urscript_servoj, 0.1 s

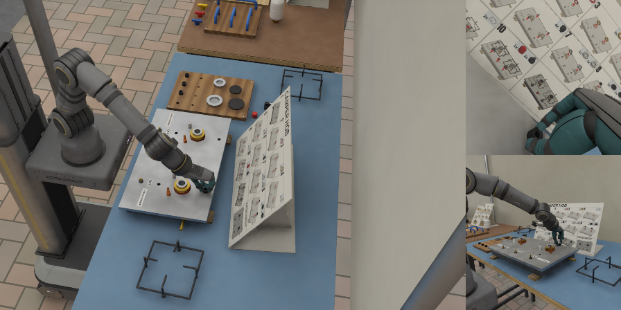R joints 32 13 6 108 39 26 -57, 515 -152 57, 8 1 -100, 100 0 8, 4, tips 13 28 104, 13 51 105, 6 37 53. Torso joints 461. Base. Camera 713 -1008 1229, -9 65 -76, 98 17 3
servoj([0.5552, 0.2182, 0.1038, 1.8901, 0.6876, 0.4576, -0.9960])
rq_move(243)
set_thumb([0.013, 0.028, 0.104])
set_index([0.013, 0.051, 0.105])
set_middle([0.006, 0.037, 0.053])
set_torso([0.461])
set_base([0.000, 0.000, 0.0000])

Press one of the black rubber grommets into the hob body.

servoj([0.5589, 0.2223, 0.1071, 1.8936, 0.6967, 0.4519, -1.0077])
rq_move(255)
set_thumb([0.013, 0.033, 0.103])
set_index([0.014, 0.045, 0.103])
set_middle([0.005, 0.037, 0.053])
set_base([0.000, 0.000, -0.0001])
